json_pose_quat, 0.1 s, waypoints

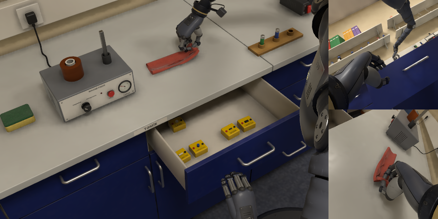R 505 -440 197, -6 -5 -100, 74 67 -8, 0, tips 17 39 106, 19 55 107, 6 45 63, -10 43 56, -22 42 51. L 268 65 114, 40 -85 -34, -14 31 -94, 32, tips 15 -23 124, 21 -70 125, 4 -70 125, -12 -70 122, -27 -72 109. Camera 231 787 1093, 23 -69 -69, -97 -25 -7
{"right": {"position": [0.505, -0.440, 0.197], "rotation": [0.018, -0.403, -0.914, 0.035], "gripper": 0.000, "thumb": [0.017, 0.039, 0.106], "index": [0.019, 0.055, 0.107], "middle": [0.006, 0.045, 0.063], "ring": [-0.010, 0.043, 0.056], "little": [-0.022, 0.042, 0.051]}, "left": {"position": [0.268, 0.065, 0.114], "rotation": [0.125, -0.177, 0.800, -0.559], "gripper": 0.032, "thumb": [0.015, -0.023, 0.124], "index": [0.021, -0.070, 0.125], "middle": [0.004, -0.070, 0.125], "ring": [-0.012, -0.070, 0.122], "little": [-0.027, -0.072, 0.109]}}

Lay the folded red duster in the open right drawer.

{"right": {"position": [0.511, -0.433, 0.222], "rotation": [0.043, -0.402, -0.910, 0.091], "thumb": [0.018, 0.044, 0.103], "index": [0.020, 0.051, 0.104], "middle": [0.006, 0.044, 0.063], "little": [-0.021, 0.041, 0.052]}, "left": {"rotation": [0.124, -0.175, 0.802, -0.558], "gripper": 0.031, "index": [0.022, -0.070, 0.125]}}
